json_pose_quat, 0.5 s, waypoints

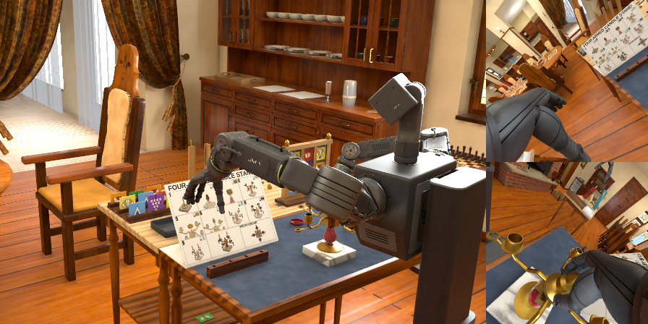R 442 -248 197, -1 -3 -100, 9 100 -3, 31, tips 13 18 105, 20 61 105, 5 61 105, -8 34 55, -18 33 50. L 342 454 404, 0 0 -100, -100 0 0, 81, tips 13 10 103, 18 -89 104, 3 -90 105, -11 -90 102, -24 -88 86. Base. Camera -657 1361 918, 67 -69 -28, -71 -70 3
{"right": {"position": [0.442, -0.248, 0.197], "rotation": [0.003, -0.044, -0.999, 0.013], "gripper": 0.031, "thumb": [0.013, 0.018, 0.105], "index": [0.020, 0.061, 0.105], "middle": [0.005, 0.061, 0.105], "ring": [-0.008, 0.034, 0.055], "little": [-0.018, 0.033, 0.050]}, "left": {"position": [0.342, 0.454, 0.404], "rotation": [0.001, 0.707, -0.707, -0.001], "gripper": 0.081, "thumb": [0.013, 0.010, 0.103], "index": [0.018, -0.089, 0.104], "middle": [0.003, -0.090, 0.105], "ring": [-0.011, -0.090, 0.102], "little": [-0.024, -0.088, 0.086]}, "base": [0.000, 0.000, 0.000]}

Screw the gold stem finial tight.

{"right": {"position": [0.443, -0.244, 0.200], "rotation": [0.003, 0.419, -0.908, 0.000], "index": [0.020, 0.060, 0.105], "middle": [0.005, 0.061, 0.106]}, "left": {"position": [0.341, 0.454, 0.404], "rotation": [0.001, 0.707, -0.707, 0.000]}}
